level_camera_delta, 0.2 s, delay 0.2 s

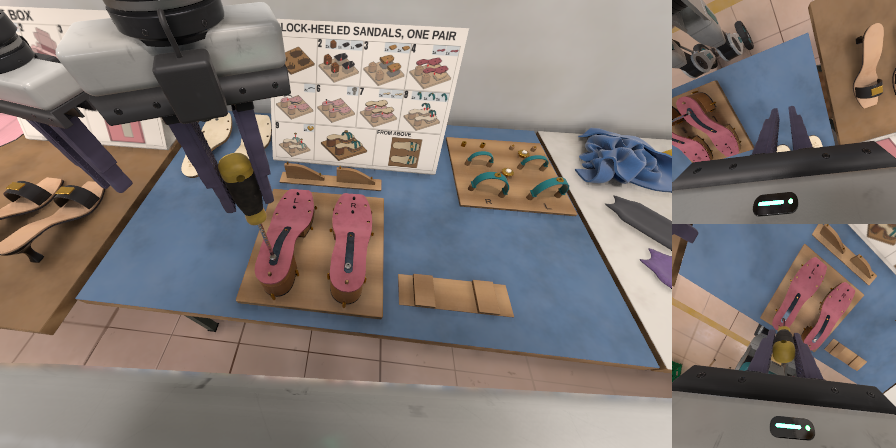R -103 227 202, 0 100 0, 95 0 32, 32. L -343 287 285, 0 100 0, -95 0 31, 19. Head 3 55. Camera 468, 0 82 58, 100 0 0

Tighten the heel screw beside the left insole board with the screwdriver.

R500505500500500500468
